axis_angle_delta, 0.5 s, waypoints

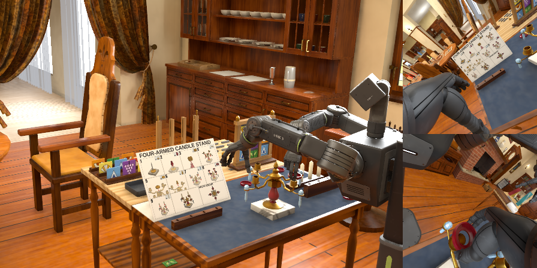R 324 104 215, 0 0 -100, -39 92 0, 51, tips 13 6 105, 21 69 106, 5 69 105, -8 35 47, -18 35 43. L 341 455 332, 0 0 -100, -100 0 0, 81, tips 13 10 103, 18 -89 104, 3 -90 105, -11 -90 102, -24 -88 86. Base. Camera -667 1678 918, 67 -69 -28, -71 -70 3

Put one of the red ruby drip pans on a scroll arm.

right position: 0.2 0.1 -0.8; rotation: 0.72 0.36 -0.59 0.6; gripper: 3.6; thumb: 0.1 1.6 -0.1; index: -0.1 -0.7 0.0; middle: 0.0 -0.8 -0.1; ring: 0.0 -0.1 0.1; little: 0.0 0.0 0.0
left position: 0.0 0.0 0.0
base: 0.0 0.0 0.0
